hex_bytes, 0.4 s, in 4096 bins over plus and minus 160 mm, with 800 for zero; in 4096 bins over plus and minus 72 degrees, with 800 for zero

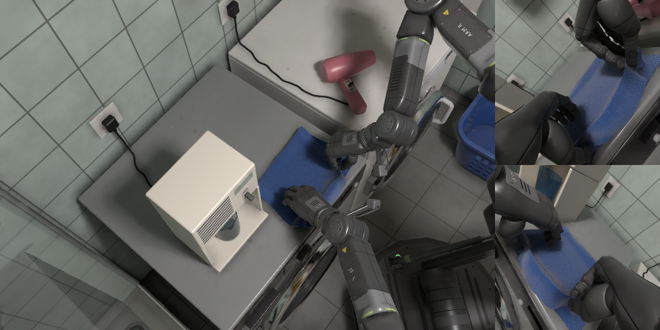R 143 1098 531, -4 100 -4, -97 -3 25, 1, tips 14 34 125, 17 50 125, 4 49 125, -12 47 122, -28 49 109. L 52 1123 427, -19 97 15, 51 23 -83, 50, tips 15 -15 124, 21 -80 125, 4 -80 125, -13 -80 122, -27 -82 109. Camera 2001, -8 89 44, 100 9 0

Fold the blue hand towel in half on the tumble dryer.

79C7647EB82979D801FFF8008008008008008008008008008008008008008008008047FD80E8008008007B8800800800800800800800800800800800800800800800
